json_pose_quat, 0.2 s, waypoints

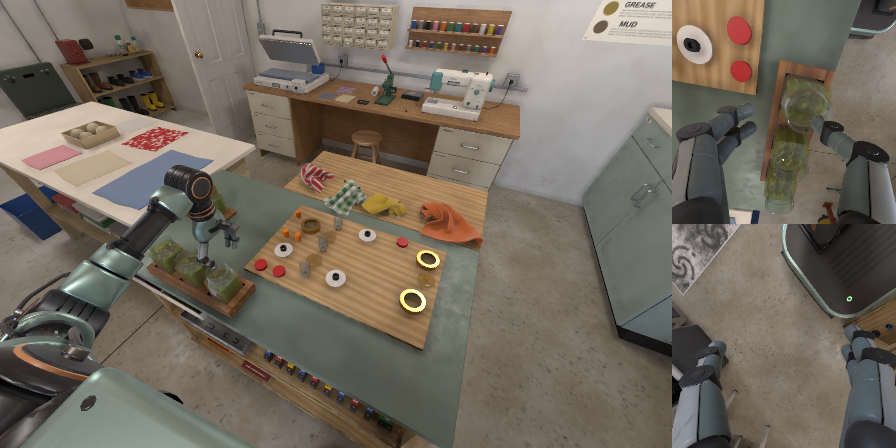R 51 -300 640, -18 -4 -98, 61 78 -14, 126, tips 0 -75 146, 12 74 147, -12 74 147. L 450 496 1025, 0 0 -100, -100 -5 0, 61, tips 0 39 145, 12 -39 146, -12 -39 146. Base. Camera 126 32 1588, 67 26 -69, 37 -93 0
{"right": {"position": [0.051, -0.300, 0.640], "rotation": [0.077, -0.328, -0.940, 0.050], "gripper": 0.126, "thumb": [0.000, -0.075, 0.146], "index": [0.012, 0.074, 0.147], "middle": [-0.012, 0.074, 0.147]}, "left": {"position": [0.450, 0.496, 1.025], "rotation": [0.000, -0.726, 0.688, -0.002], "gripper": 0.061, "thumb": [0.000, 0.039, 0.145], "index": [0.012, -0.039, 0.146], "middle": [-0.012, -0.039, 0.146]}, "base": [0.000, 0.000, 0.000]}

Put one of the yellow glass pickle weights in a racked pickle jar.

{"right": {"position": [0.051, -0.300, 0.639]}, "left": {"position": [0.506, 0.480, 1.024], "rotation": [0.002, -0.791, 0.611, 0.002], "gripper": 0.042, "thumb": [0.000, 0.028, 0.145], "index": [0.012, -0.027, 0.146], "middle": [-0.012, -0.027, 0.146]}}
